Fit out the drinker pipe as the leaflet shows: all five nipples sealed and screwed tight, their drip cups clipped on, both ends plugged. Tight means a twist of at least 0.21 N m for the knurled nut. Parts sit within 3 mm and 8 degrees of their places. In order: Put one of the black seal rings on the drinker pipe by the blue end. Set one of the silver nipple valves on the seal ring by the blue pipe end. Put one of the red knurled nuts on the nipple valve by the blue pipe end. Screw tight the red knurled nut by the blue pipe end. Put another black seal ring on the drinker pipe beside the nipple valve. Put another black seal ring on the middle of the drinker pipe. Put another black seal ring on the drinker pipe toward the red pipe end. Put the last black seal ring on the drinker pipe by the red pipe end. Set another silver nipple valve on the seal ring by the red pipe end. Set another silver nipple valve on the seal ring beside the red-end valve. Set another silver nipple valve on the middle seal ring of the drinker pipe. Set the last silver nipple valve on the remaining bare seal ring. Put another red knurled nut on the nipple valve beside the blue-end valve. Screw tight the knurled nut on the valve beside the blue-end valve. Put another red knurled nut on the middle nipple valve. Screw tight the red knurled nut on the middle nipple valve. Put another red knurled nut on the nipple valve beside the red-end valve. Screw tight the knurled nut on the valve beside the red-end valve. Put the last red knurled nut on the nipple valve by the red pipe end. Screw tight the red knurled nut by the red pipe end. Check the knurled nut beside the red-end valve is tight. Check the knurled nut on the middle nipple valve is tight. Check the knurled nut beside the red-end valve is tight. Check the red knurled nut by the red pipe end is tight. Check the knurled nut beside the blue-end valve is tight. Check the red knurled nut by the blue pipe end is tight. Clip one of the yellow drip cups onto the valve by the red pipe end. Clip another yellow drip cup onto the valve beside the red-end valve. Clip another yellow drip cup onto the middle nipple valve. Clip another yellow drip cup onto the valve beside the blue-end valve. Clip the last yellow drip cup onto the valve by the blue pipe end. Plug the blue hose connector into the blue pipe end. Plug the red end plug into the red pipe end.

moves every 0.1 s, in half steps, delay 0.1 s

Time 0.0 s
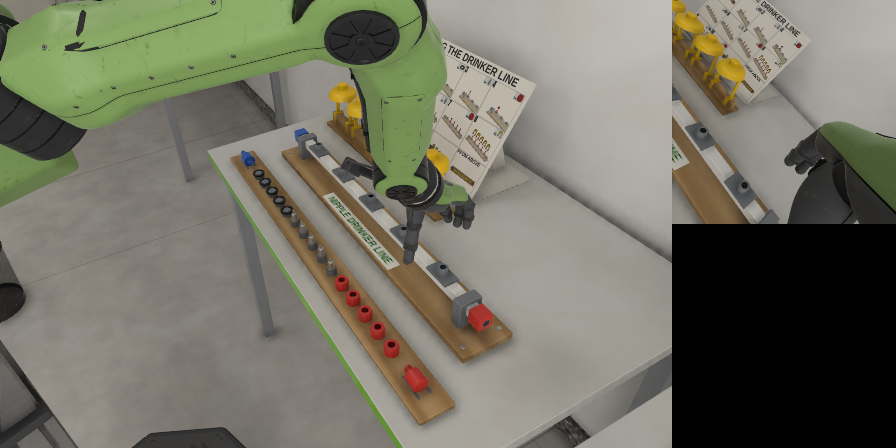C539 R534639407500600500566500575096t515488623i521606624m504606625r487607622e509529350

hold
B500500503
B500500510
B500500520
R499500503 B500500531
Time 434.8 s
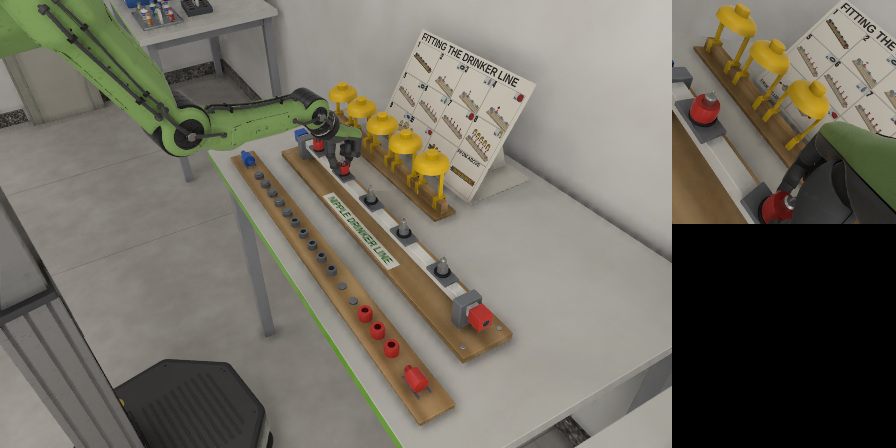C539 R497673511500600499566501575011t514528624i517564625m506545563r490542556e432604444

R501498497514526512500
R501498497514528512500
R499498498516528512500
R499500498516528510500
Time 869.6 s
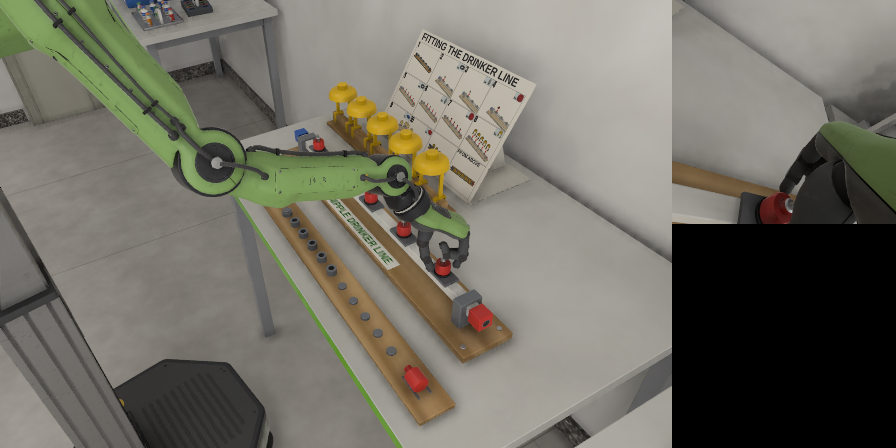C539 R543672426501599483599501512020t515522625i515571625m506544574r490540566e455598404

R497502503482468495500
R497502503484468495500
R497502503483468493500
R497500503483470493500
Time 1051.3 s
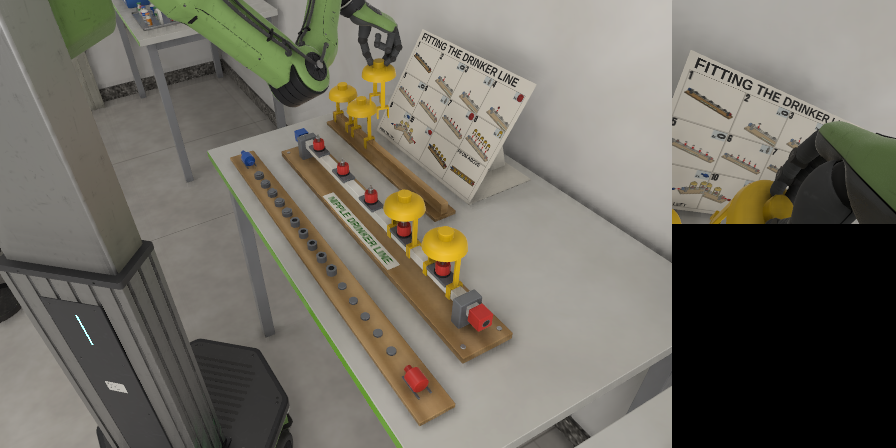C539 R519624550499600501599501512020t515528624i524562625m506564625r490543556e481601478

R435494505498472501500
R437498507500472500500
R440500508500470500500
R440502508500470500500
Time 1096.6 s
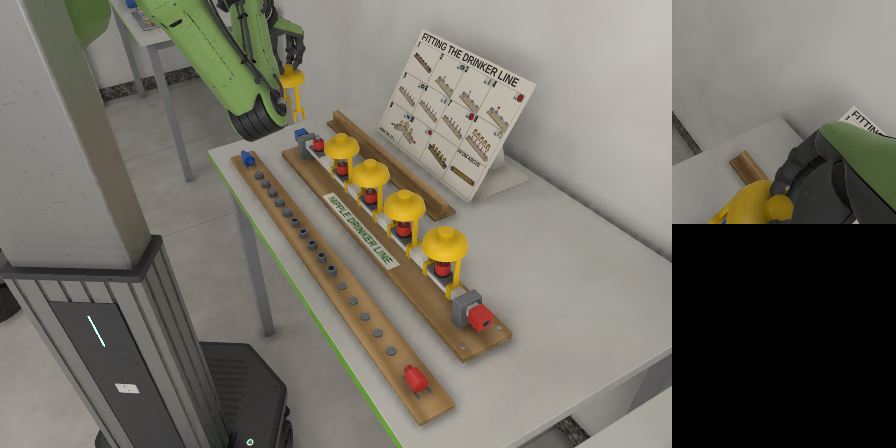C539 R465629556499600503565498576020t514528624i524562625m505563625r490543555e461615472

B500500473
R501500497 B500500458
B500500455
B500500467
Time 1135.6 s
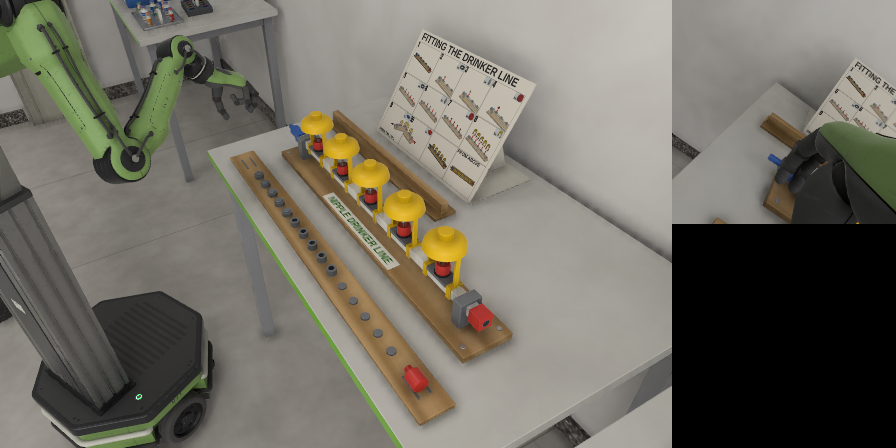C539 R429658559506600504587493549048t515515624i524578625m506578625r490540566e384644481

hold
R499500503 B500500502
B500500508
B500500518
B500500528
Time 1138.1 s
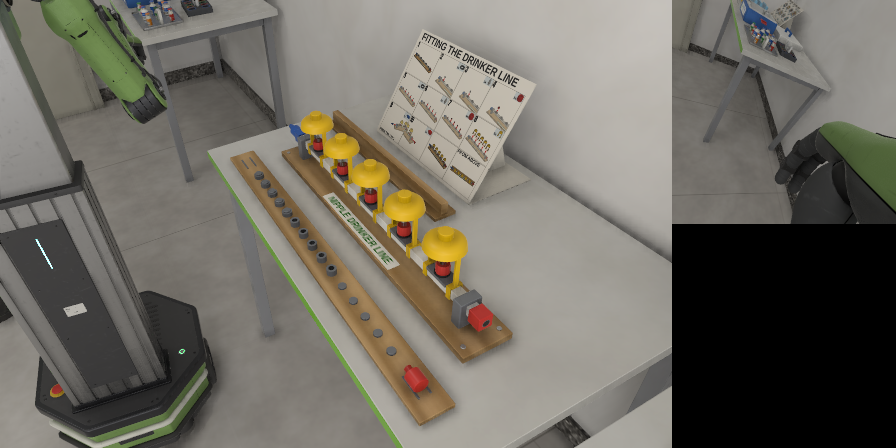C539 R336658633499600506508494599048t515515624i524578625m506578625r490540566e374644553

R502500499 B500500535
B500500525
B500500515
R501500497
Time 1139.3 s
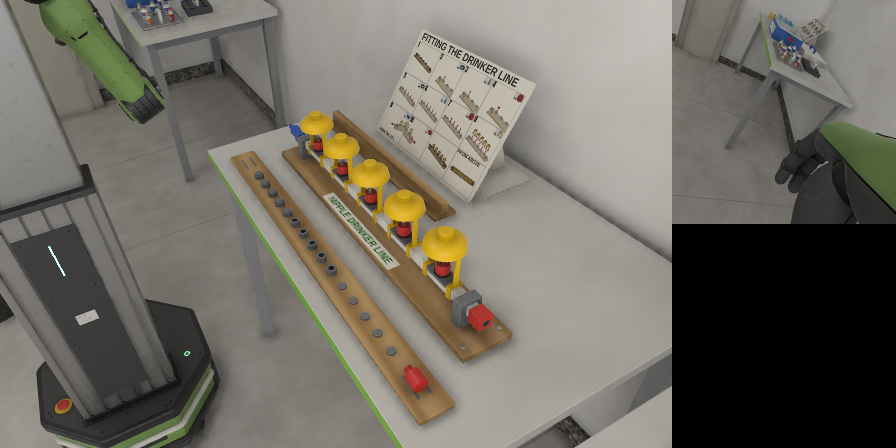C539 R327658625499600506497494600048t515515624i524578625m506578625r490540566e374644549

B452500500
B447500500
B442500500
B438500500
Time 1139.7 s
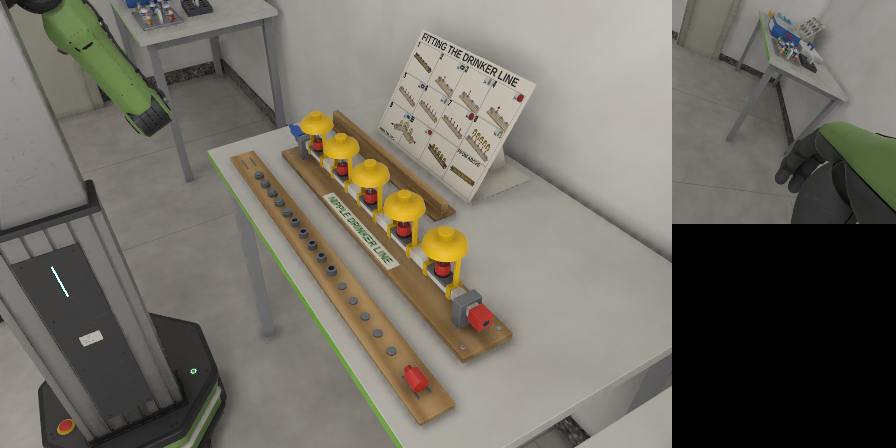C539 R336658608499600506497494600048t515515624i524578625m506578625r490540566e384644532

B434500500
B431500500
B428500500
B426500500
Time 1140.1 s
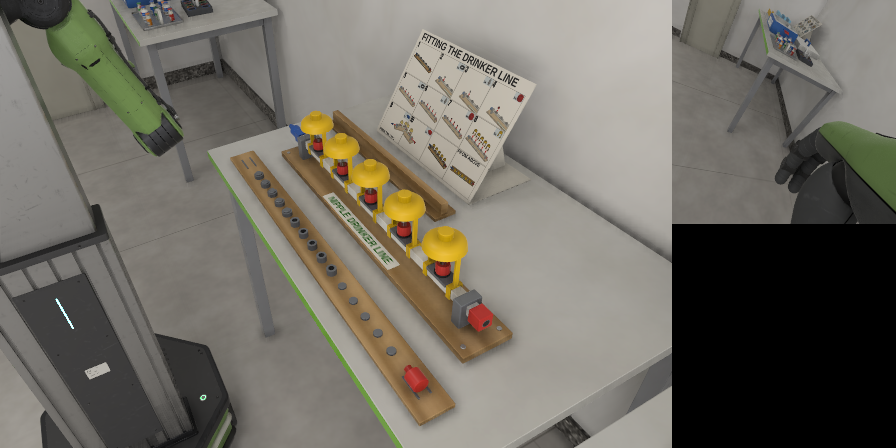C539 R349658584499600507497493600048t515515624i524578625m506578625r490540566e396644508

B424500500
B423500500
B422500500
B421500500
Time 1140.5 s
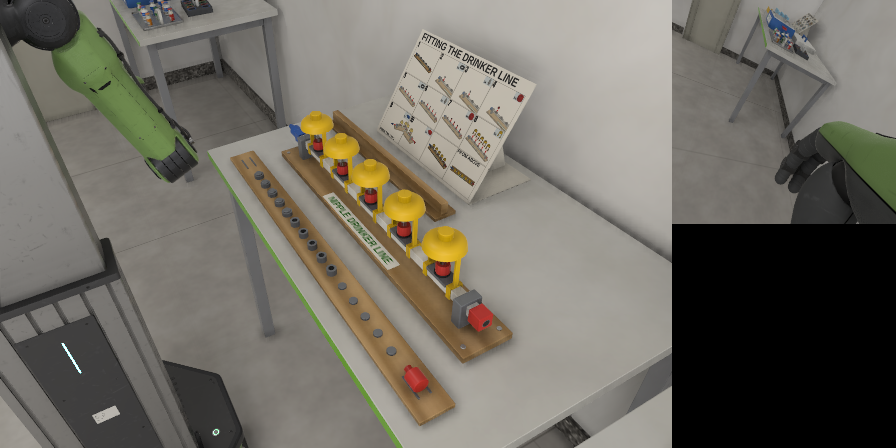C539 R364658557499600507497493600048t515515624i524578625m506578625r490540566e411644481

B422500500
B422500500
B423500500
B424500500
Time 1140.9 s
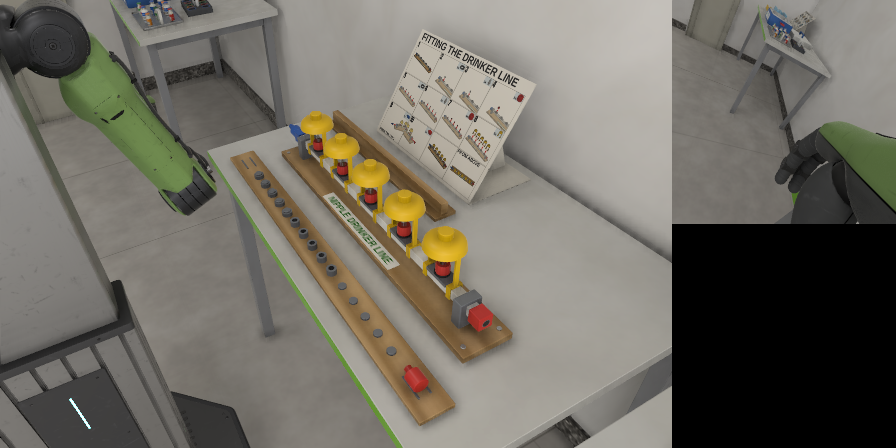C539 R379658528499600507497493600048t515515624i524578625m506578625r490540566e426644453

B427500500
B429500500
B433500500
B436500500
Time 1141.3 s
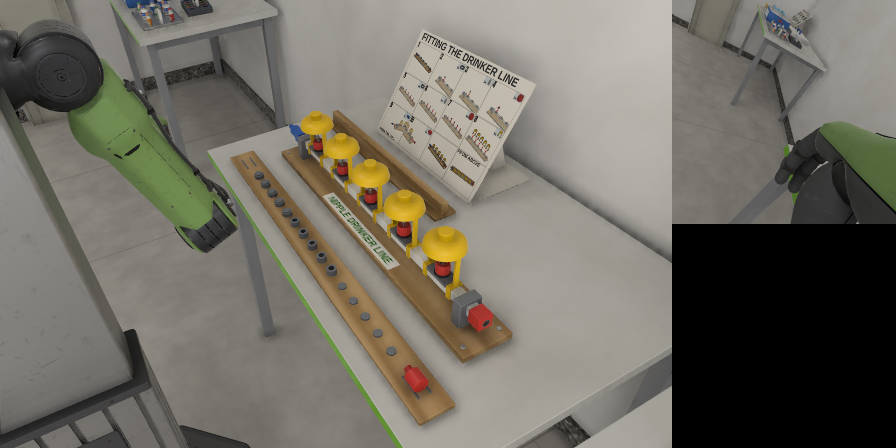C539 R393658502499600507497493600048t515515624i524578625m506578625r490540566e440644426

B440500500
B444500500
B449500500
B454500500
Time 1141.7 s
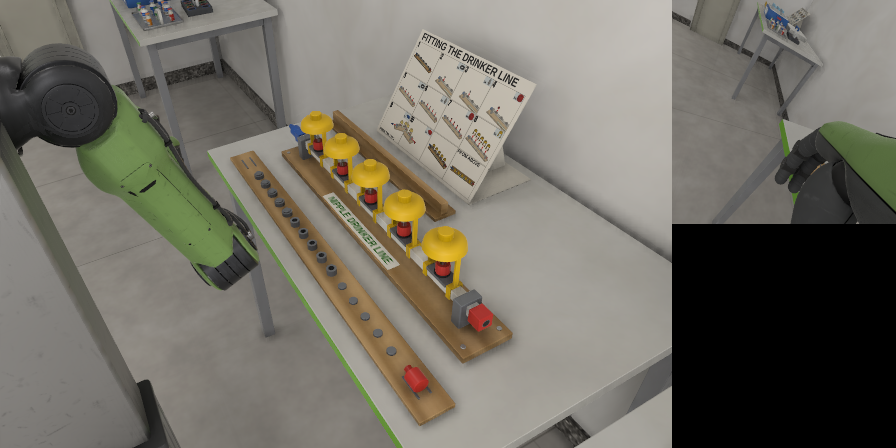C539 R405658479499600507497493600048t515515624i524578625m506578625r490540566e452644404

B458500501
B464500501
B469500500
B476500500
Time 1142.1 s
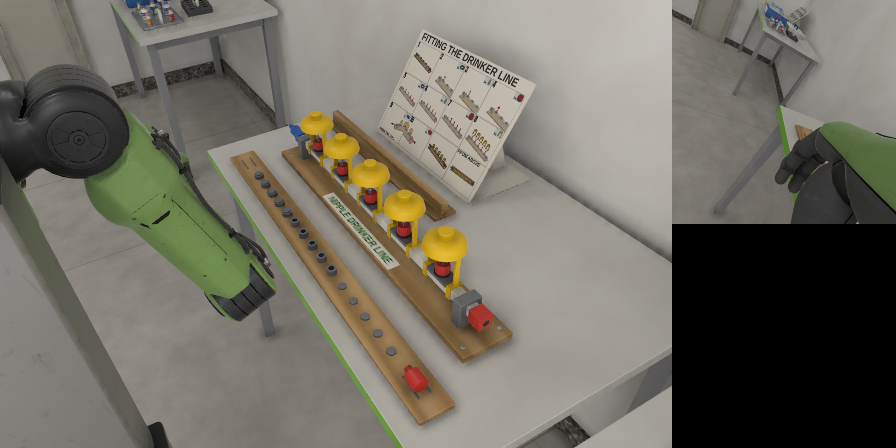C539 R413658464499600507496493600048t515515624i524578625m506578625r490540566e461644388

B481500500
B488500500
B494500500
B499500497
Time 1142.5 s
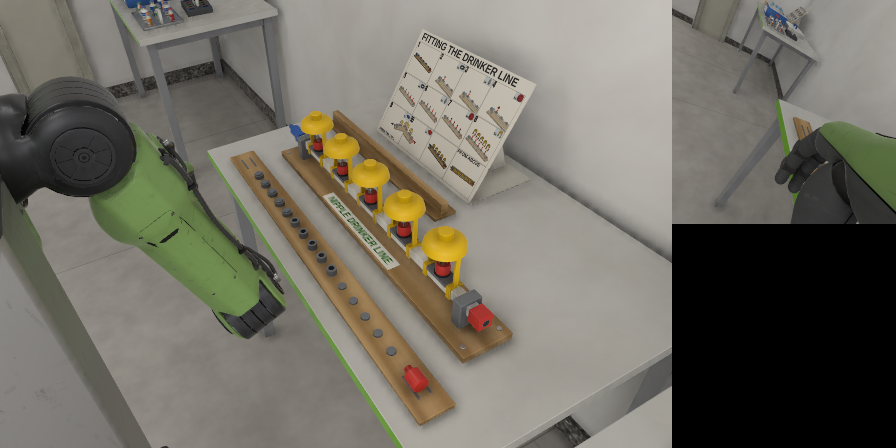C539 R417658457499600507496493600048t515515624i524578625m506578625r490540566e464644381

B500500490
B500500480
B500500470
B500500461
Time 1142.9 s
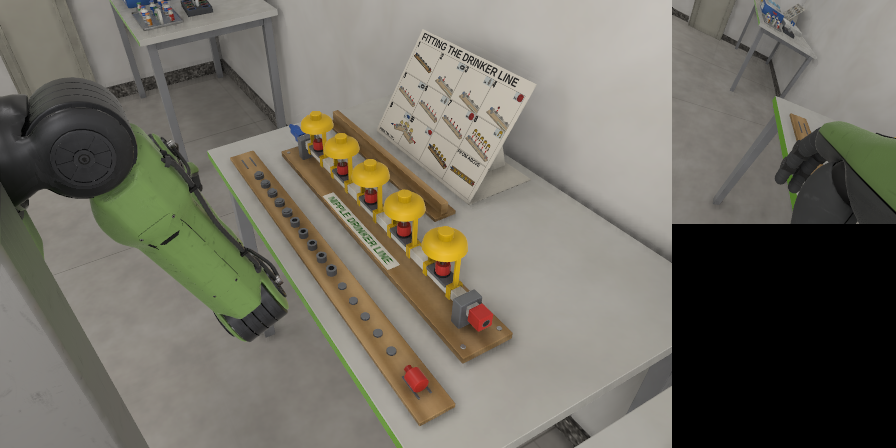C539 R420658456499600506499493600048t515515624i524578625m506578625r490540566e466644379

R502500499 B500500452
B500500444
B500500437
B500500431
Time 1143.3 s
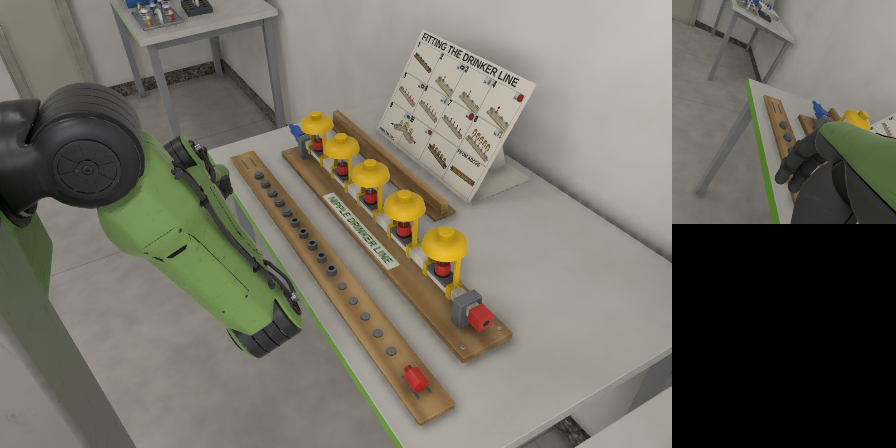C539 R437658454500600507512493599048t515515624i524578625m506578625r490540566e472644371

R501500497 B500500426
B500500421
B500500417
B500500415
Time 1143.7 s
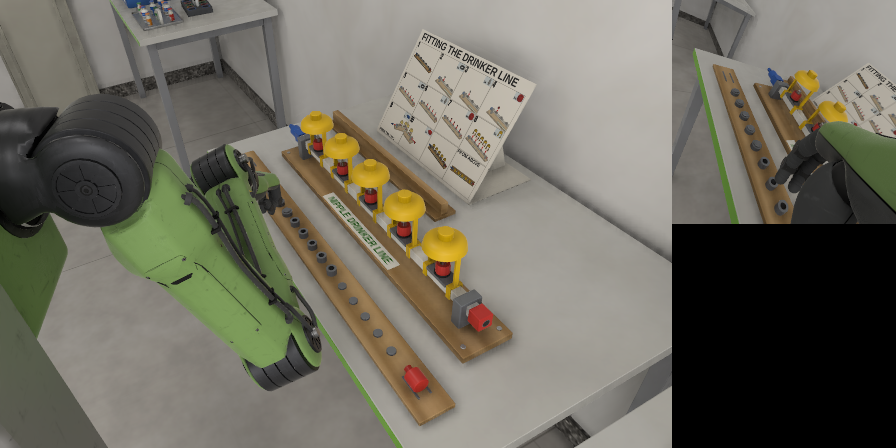C539 R462658445501600507532493594048t515515624i524578625m506578625r490540566e479644357

B500500413
B500500413
B500500414
B500500416
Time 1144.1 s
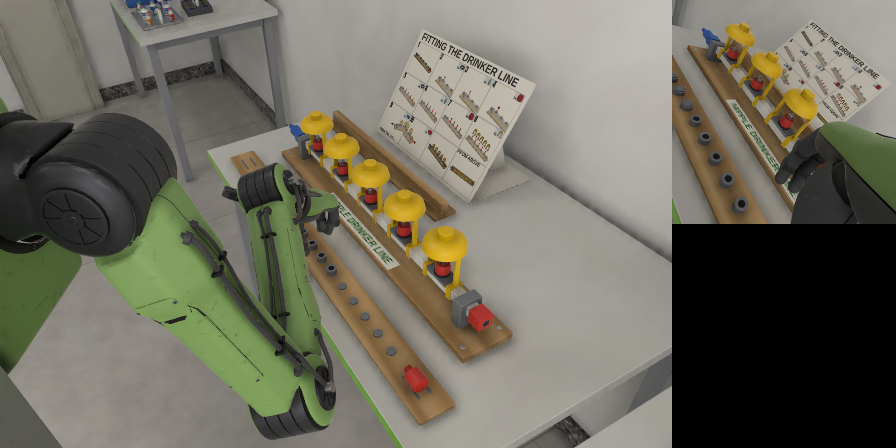C539 R488658428503600506554493584048t515515624i524578625m506578625r490540566e484644339

B500500419
B500500424
B500500429
B500500435
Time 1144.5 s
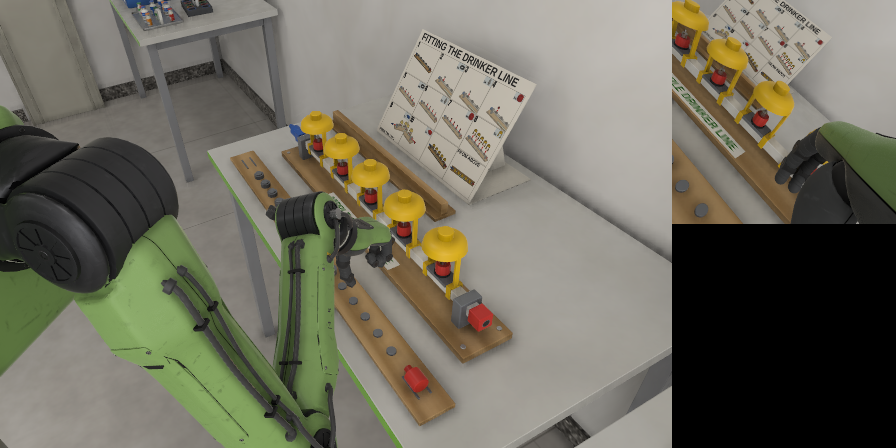C539 R509658407504600505572493569048t515515624i524578625m506578625r490540566e484644321

B500500443
B500500450
B500500458
R501498502 B500500467
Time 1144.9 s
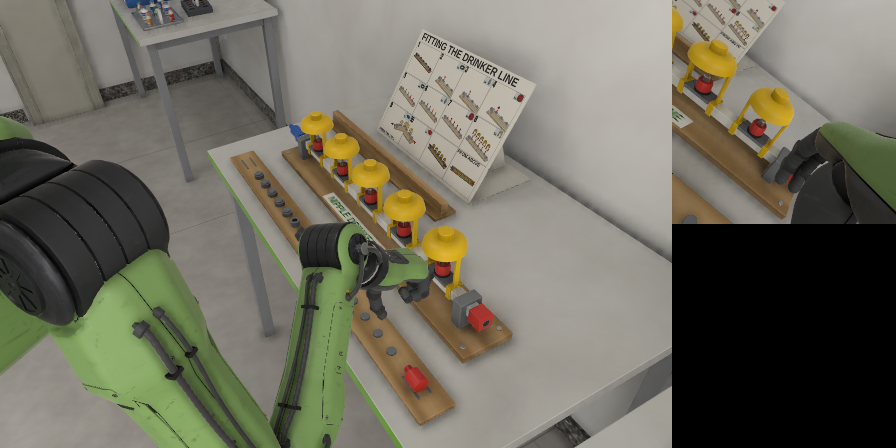C539 R521658389505600505583493556048t515515624i524578625m506578625r490540566e481644308

B500500477
B500500487
R499500503
hold
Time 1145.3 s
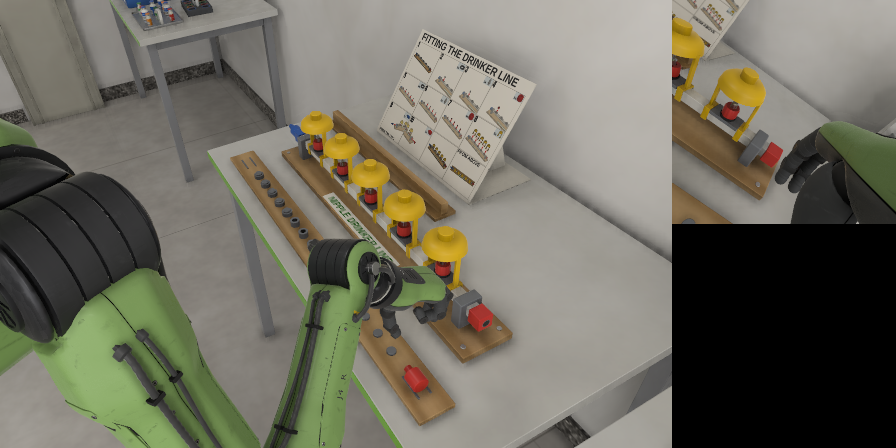C539 R525658380505600504587493550048t515515624i524578625m506578625r490540566e480644303

hold
hold
R501514497
R500528494499500503500
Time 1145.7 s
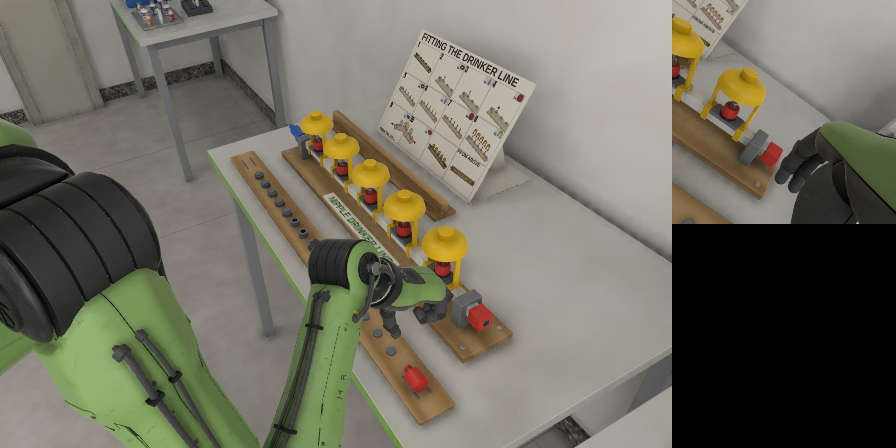C539 R525658380505600504587493550048t515515624i524578625m506578625r490540566e480644303

R501540491497502503500
R504546492499502504500
R507554489497504505500
R507560487497504505500
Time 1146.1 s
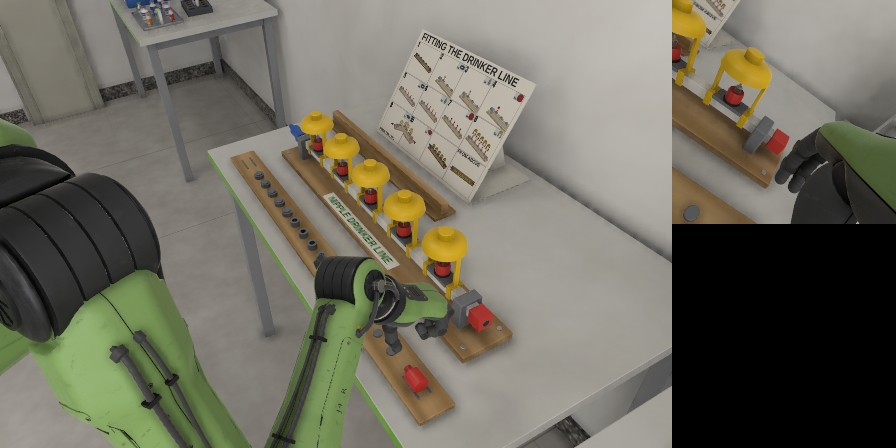C539 R525667379503600503587496549048t515515624i524578625m506578625r490540566e478644301

R507562489497502505500
R506562492497502505500
R505556494497500505500
R503548497497500505500
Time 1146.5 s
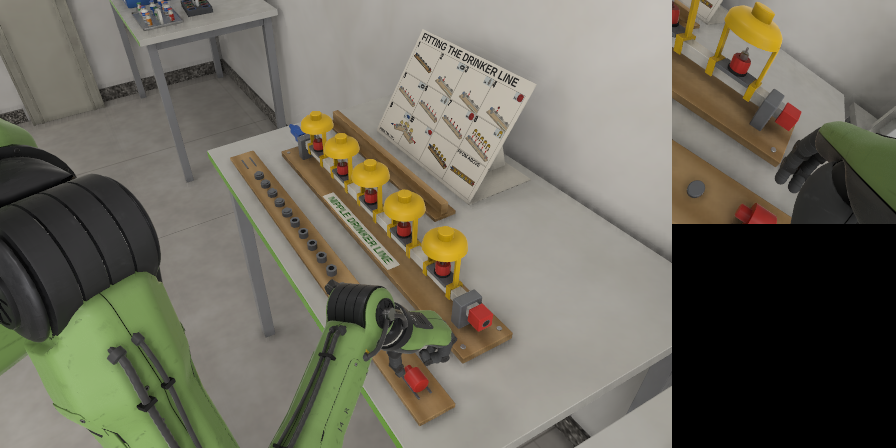C539 R526680377499600501588501547048t515515624i524578625m506578625r490540566e475644298

R502540499
R502534499499500503500
R500526500499500503500
R500520500499500503500
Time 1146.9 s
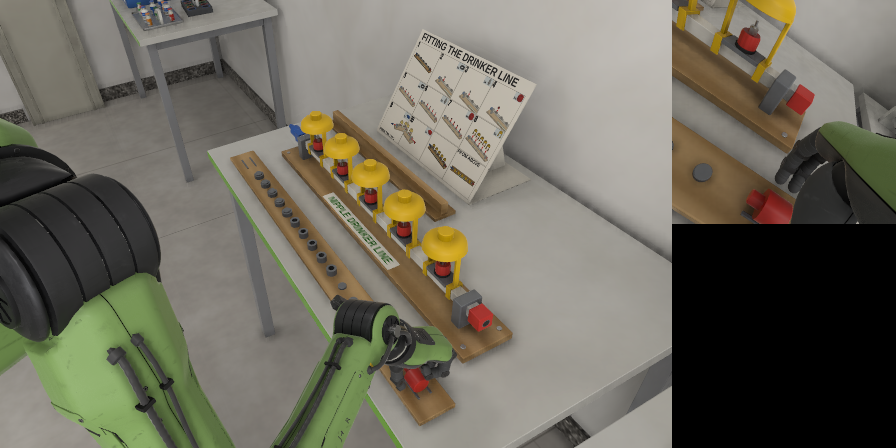C539 R527688376496600499588504547048t515515624i524578625m506578625r490540566e474645299

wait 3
R500500500
hold
Rt500505500i500495500m500496500
hold
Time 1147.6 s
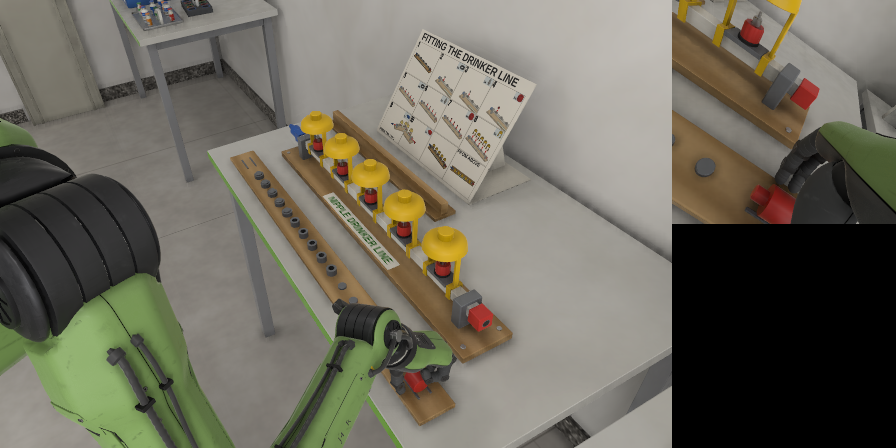C539 R527690376495600499588505547048t515515624i524578625m506578625r490540566e473645300

Rt500505500i500495500m500496500
Rt500504500i500495500m500496500
Rt500504500i500495500m500496500
Rt500504500i500495500m500496500
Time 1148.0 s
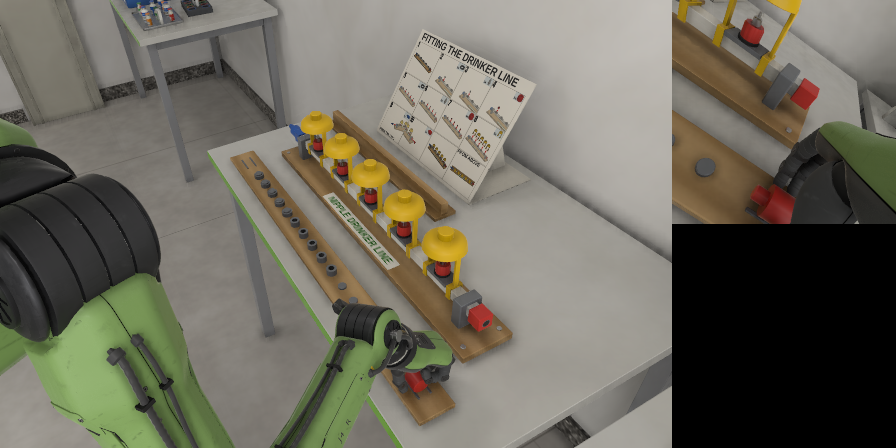C539 R527690376495600499588505547036t515521624i524572625m506573625r490540566e473645300

Rt500504500i500495500m500496500
Rt500504500i500495500m500496500
Rt500504500i499500500m500496500
Rt500499500m500496501
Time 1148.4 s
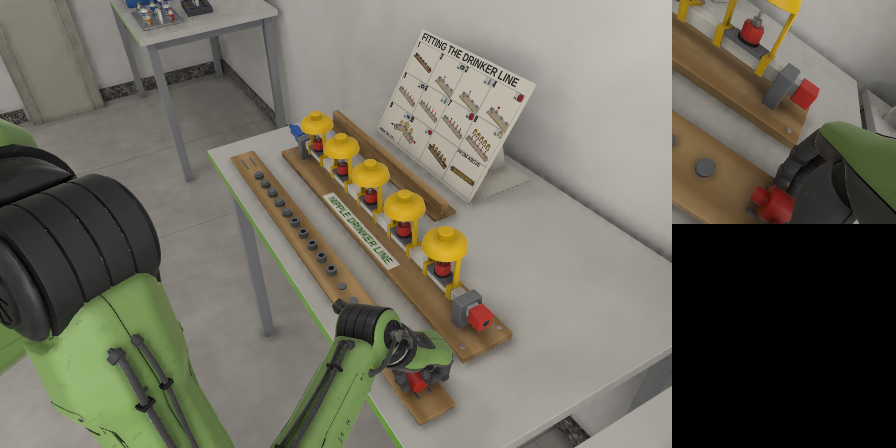C539 R527690377495600499588505547027t515525624i524567626m506568625r490540566e473645300

Rt500504499i499496499m500499500
Rt501509498i500492499m500497499r500500498
Rt501515496i499491498m500495497r500500497
Rt501515496m500494497r500500497
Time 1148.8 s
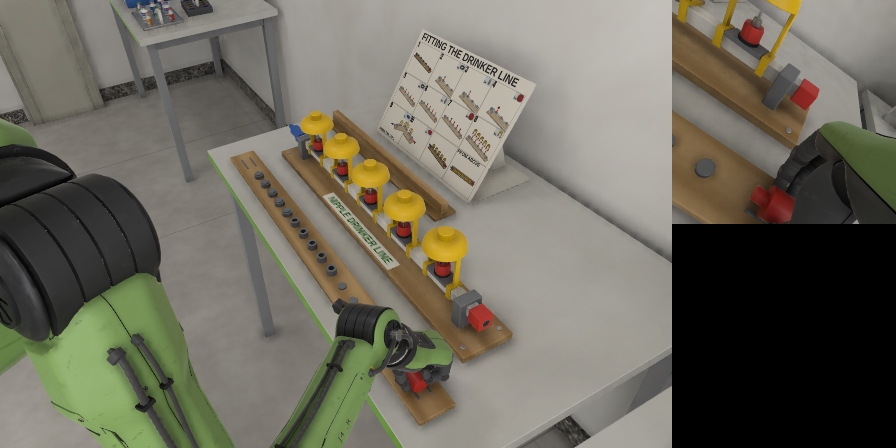C539 R527690377495600499588505547026t515526624i524566626m506567626r490540565e473645300

Rt501515496i499491497m500494497r500500497
Rr500500497
Ri499491498r500500497
Rt503525492i498486496m499489496r500500497
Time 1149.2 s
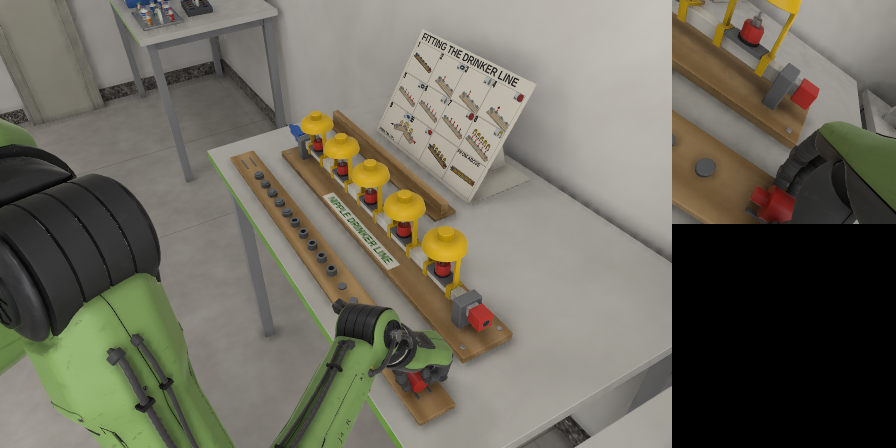C539 R527690376495600499588505547024t515527624i524566625m507566625r490540561e473645300

Rt505537484i497480493m499483493r500501498
Rt505540482i497478492m499481492r500501498
Rr500501498
Rr500501498
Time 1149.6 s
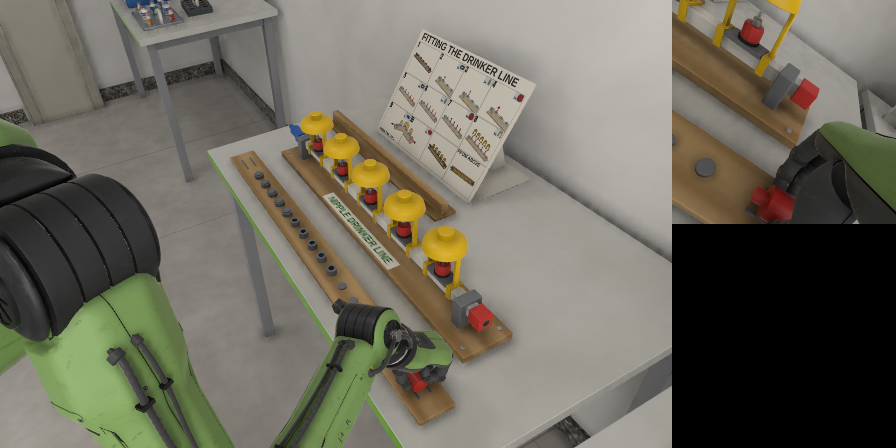C539 R527690376495600499588505547023t515528624i524565625m507566625r490541558e473645300

hold
Rt506540482m498481491r500501499
hold
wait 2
R500490500
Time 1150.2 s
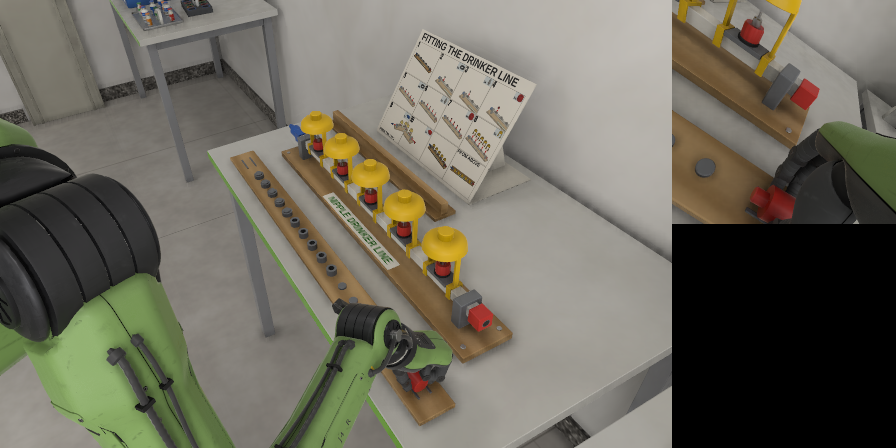C539 R527690376495600499588505547023t514528624i525565625m507566625r490543556e473645300

R500480500501500497500
R504470501503500495500t507540481
R512468498504500492500
R529468497507500489500
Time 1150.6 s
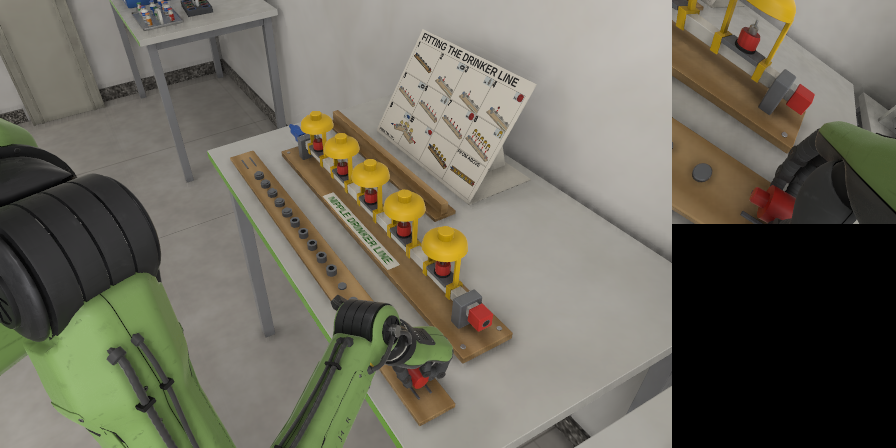C539 R527686376497600500588503547023t514528624i525565625m507566625r490543556e474644299

R541472498509500487500
R553478502508500485500
R559484509509500487500
R560492517507500487500
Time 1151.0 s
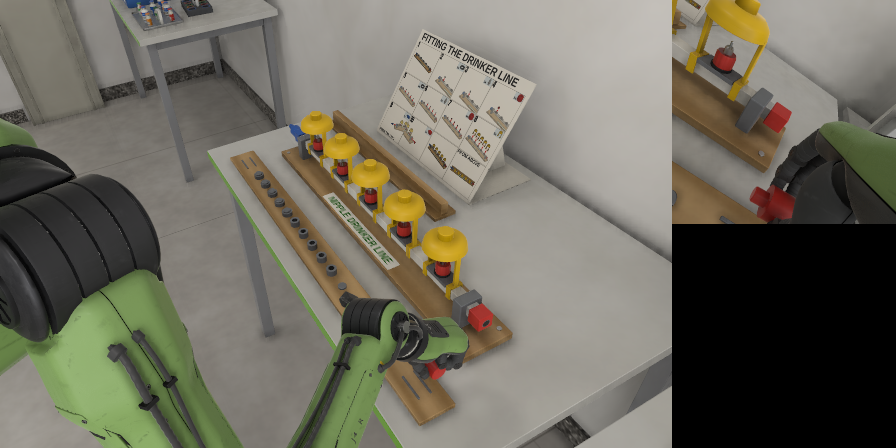C539 R535681377506600505588493547023t514528624i525565626m507566625r490543556e479642296

R558500524505500490500
R559504530506500492500t508540481
R558504530504500492500
R555504529505500494500
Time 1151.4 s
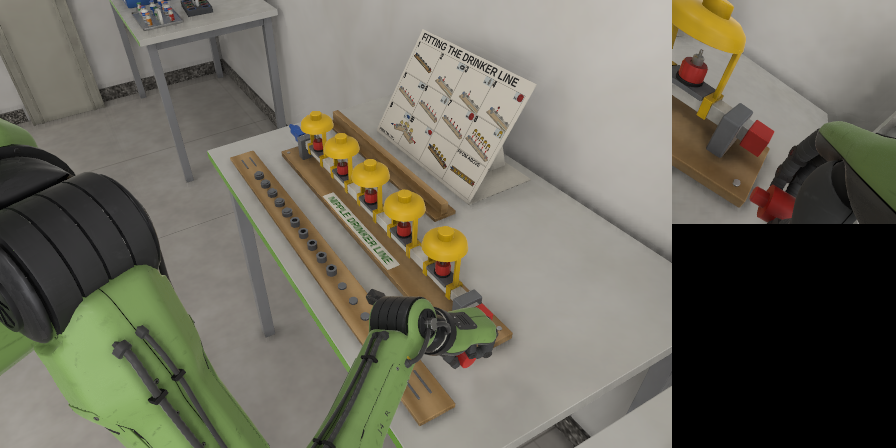C539 R547680381512599509587485547023t515528624i525565626m507566625r490543556e485641300

R550502526503500495500
R544500522503500495500
R537498518503500495500
R529500512
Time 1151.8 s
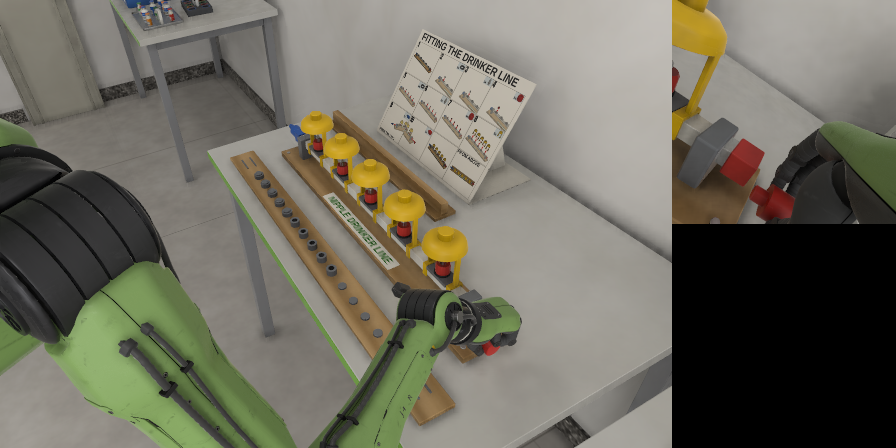C539 R558681387516598511586481546023t516528624i525565626m507566625r490543556e489641308

R521500508
R512498505
hold
hold
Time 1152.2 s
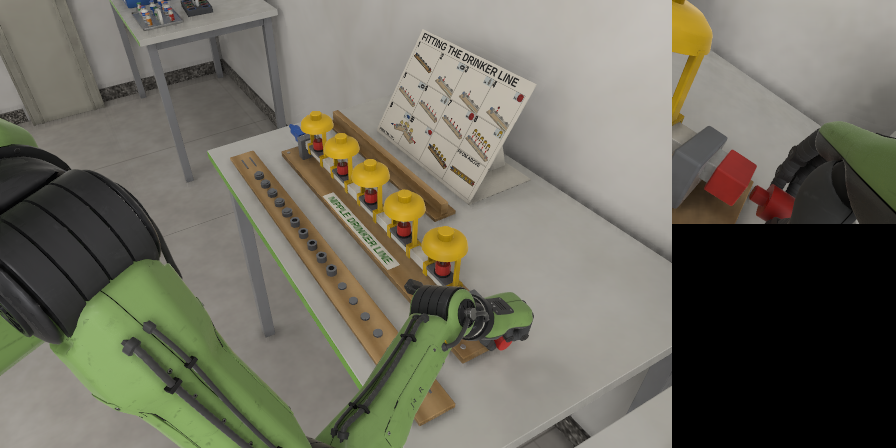C539 R562681389518598512586479546023t516528624i525565626m507566625r490543556e491640311

hold
R498500501500500500500
R497500503499500503500
R497498503497502503500
R497498503
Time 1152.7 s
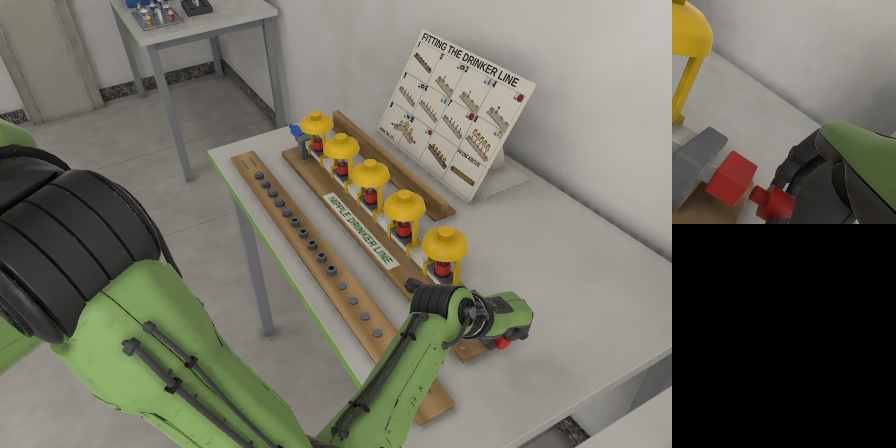C539 R562681390517598511587480546023t516528624i525565626m507566625r490543556e491640311

R497500503499502503500
R497500503497502503500
R499498504497502503500
R497500505
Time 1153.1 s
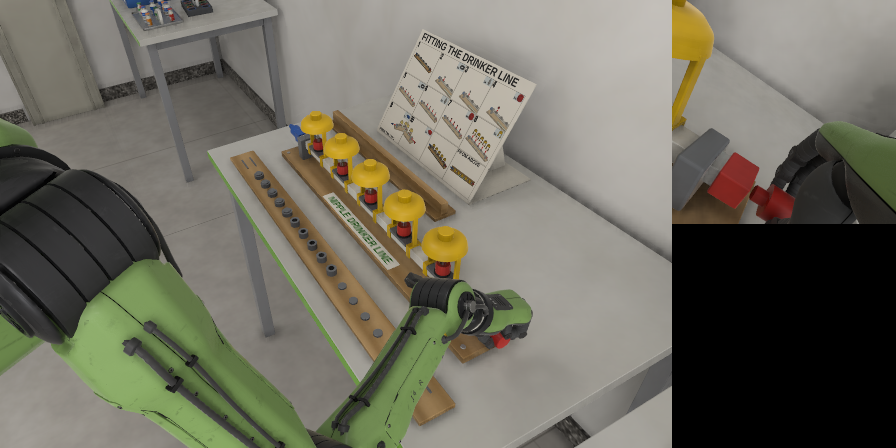C539 R562681390515598509588482545023t516528624i525565626m507566625r490543556e491640313

R496500508499502503500
R496500508499500503500
R499498509499500503500
R497500509499500503500
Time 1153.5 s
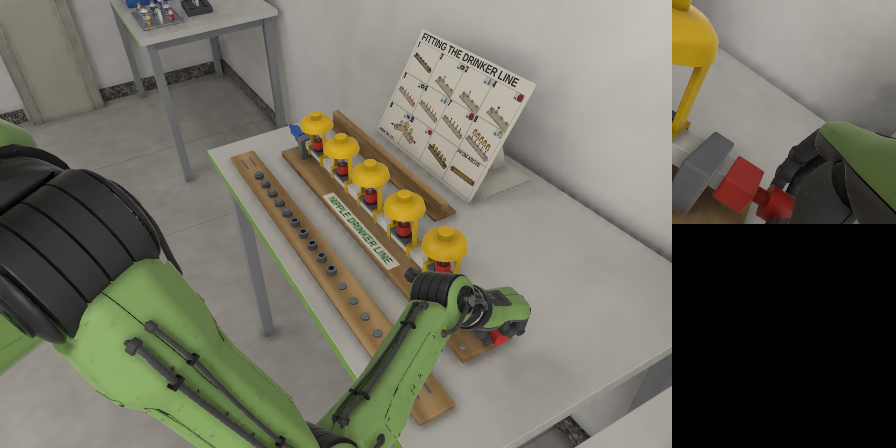C539 R561681391514599508588484545023t516528624i525565626m507566625r490543556e491640315

R497498509499500503500
R495498510499500503500
R495496510
hold
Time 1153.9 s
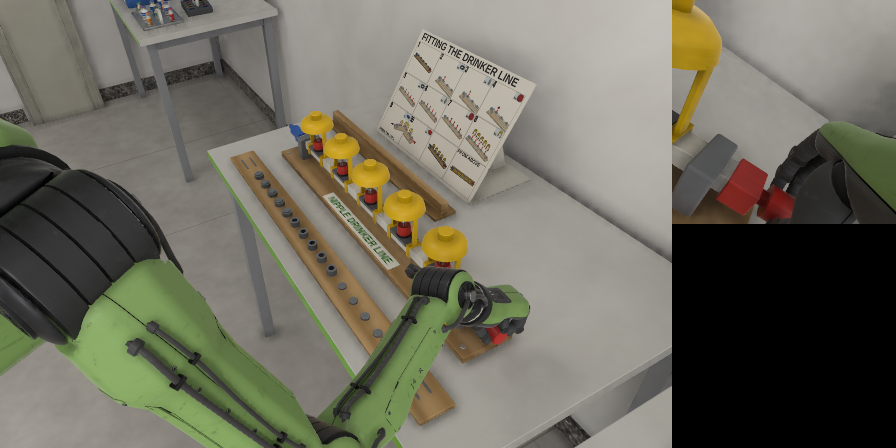C539 R561681392512599507588487545023t515528624i525565626m507566625r490543556e492640317

hold
R497498503
hold
R497498505
R496498508
R494498508501500502500
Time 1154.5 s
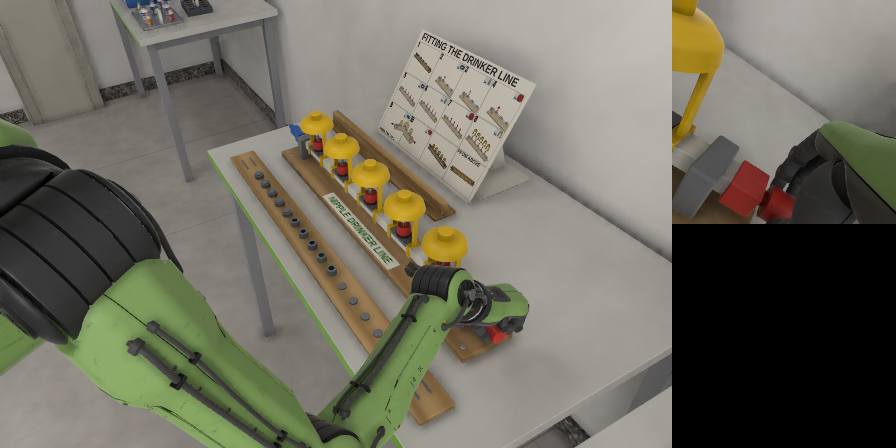C539 R560681393511599507588487545023t515528624i525565626m507566625r490543556e491641318

R494498508
R495498510499500503500
R493498511
R491498511
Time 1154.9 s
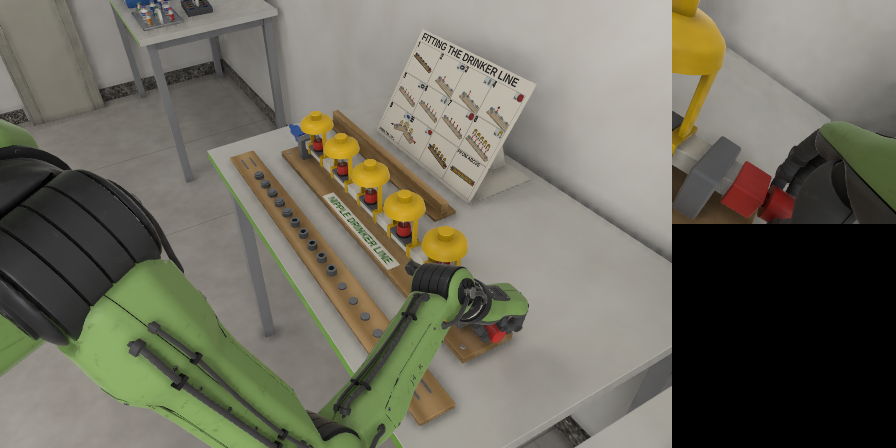C539 R560681393510599506589488545023t515528624i525565626m507566625r490543556e491641319

R491498513t509540481i496477491
R491498513501498502500
R490496514
R490496514
